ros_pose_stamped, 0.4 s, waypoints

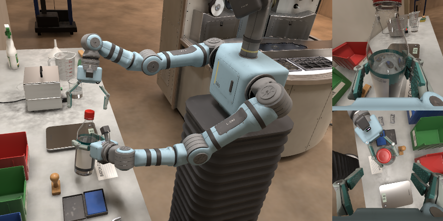R 589 -89 275, 15 39 -91, 98 -16 9, 112. L 609 -40 158, 45 -85 -28, -89 -40 -21, 68. Camera 676 873 870, -32 -79 -53, -94 32 9
right_pose: {position: {x: 0.5888, y: -0.0892, z: 0.2745}, orientation: {x: -0.738, y: -0.641, z: -0.187, w: 0.100}}
right_gripper: {position: 0.1119}
left_pose: {position: {x: 0.6089, y: -0.0402, z: 0.1582}, orientation: {x: 0.635, y: -0.486, z: 0.546, w: 0.251}}
left_gripper: {position: 0.0683}

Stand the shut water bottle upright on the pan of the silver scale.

right_pose: {position: {x: 0.5661, y: -0.1123, z: 0.1938}, orientation: {x: -0.705, y: -0.605, z: -0.304, w: 0.210}}
left_pose: {position: {x: 0.5546, y: -0.0321, z: 0.1762}, orientation: {x: 0.598, y: -0.507, z: 0.515, w: 0.346}}
left_gripper: {position: 0.0628}
